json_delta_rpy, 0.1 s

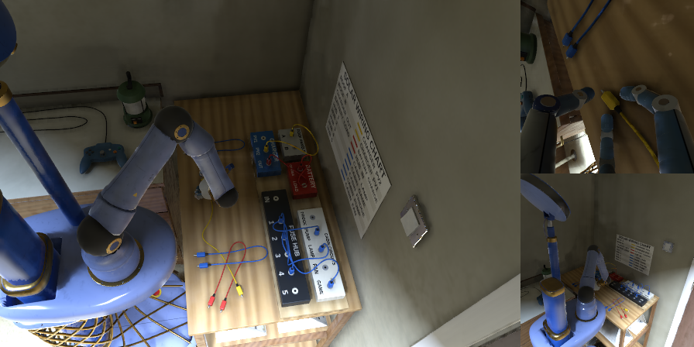R 334 312 803, -25 68 -68, 23 -64 -73, 41, tips 0 -28 147, 25 14 147, -25 14 147. Base. Camera 350 -536 2098, 12 55 -83, 99 -15 4

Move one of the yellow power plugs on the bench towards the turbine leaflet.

{"arm": {"position": {"x": -0.1, "y": -0.2, "z": 1.5}, "rotation": {"roll": -3.7, "pitch": -1.3, "yaw": 0.1}, "grip": 0.33}}
